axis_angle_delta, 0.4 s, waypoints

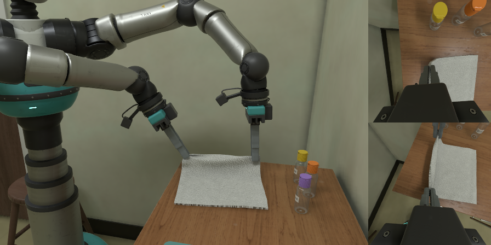R 327 301 857, 28 45 -85, 84 -54 0, 3. L 434 449 857, 8 3 -100, 80 -60 5, 4. Camera 954 -83 1186, -81 49 -31, 52 85 0

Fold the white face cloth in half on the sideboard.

right position: 5.2 -3.5 3.8; rotation: -0.77 0.59 -0.24 9.0; gripper: 0.0
left position: 4.7 -3.6 4.1; rotation: 0.08 -0.99 0.07 10.7; gripper: 0.0
